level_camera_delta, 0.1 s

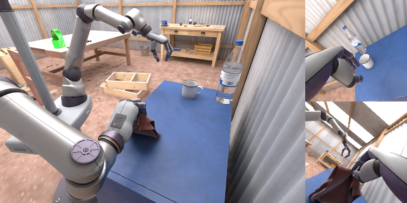R -59 315 412, 33 56 76, 18 -83 53, 0, tips 18 50 134, 23 63 139, 6 60 138, -12 55 134. L 49 259 835, 17 98 -4, -96 17 23, 31, tips 17 -28 137, 25 -75 138, 6 -75 138, -14 -75 134. Camera 463, -1 54 84, 100 2 0

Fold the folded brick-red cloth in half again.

R500500500t503524488i498479491m500491495r500500500 L500500500500500500499t500500500i500499500m500499499r500500500
